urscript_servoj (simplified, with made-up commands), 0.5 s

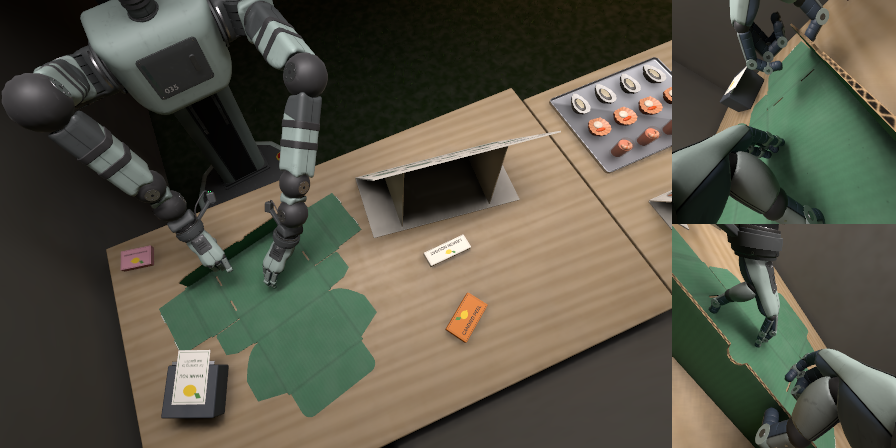R joints 131 -1 12 117 7 28 -2, 521 -128 843, 9 1 -100, 99 14 9, 24, tips 14 13 91, 14 64 92, 5 37 62, -8 34 56. L joints 100 8 43 70 9 -15 -71, 586 -16 794, 2 -2 -100, -47 88 -2, 81, tips 13 7 103, 18 -88 105, 3 -90 105, -11 -90 102. Torso joints 680. Base. Camera 904 51 1732, -34 12 -93, 48 87 -6
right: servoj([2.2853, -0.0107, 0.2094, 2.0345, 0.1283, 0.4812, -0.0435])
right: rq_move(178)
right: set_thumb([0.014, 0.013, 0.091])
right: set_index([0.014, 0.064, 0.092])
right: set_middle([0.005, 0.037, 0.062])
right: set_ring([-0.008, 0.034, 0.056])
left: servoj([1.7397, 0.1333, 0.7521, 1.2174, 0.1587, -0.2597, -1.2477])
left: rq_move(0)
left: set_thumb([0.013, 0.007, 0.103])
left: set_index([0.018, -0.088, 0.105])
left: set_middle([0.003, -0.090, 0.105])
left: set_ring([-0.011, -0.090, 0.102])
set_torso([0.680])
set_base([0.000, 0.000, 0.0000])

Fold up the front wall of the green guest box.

right: servoj([2.2396, -0.0154, 0.2044, 1.8924, 0.1191, 0.3519, -0.0627])
right: rq_move(189)
right: set_thumb([0.014, 0.017, 0.090])
right: set_middle([0.005, 0.037, 0.063])
right: set_ring([-0.008, 0.034, 0.055])
left: servoj([1.7257, 0.1215, 0.7434, 1.2011, 0.1689, -0.2754, -1.2488])
left: rq_move(40)
left: set_thumb([0.014, 0.006, 0.104])
left: set_index([0.018, -0.090, 0.105])
left: set_middle([0.005, -0.081, 0.107])
set_base([0.000, 0.000, 0.0004])
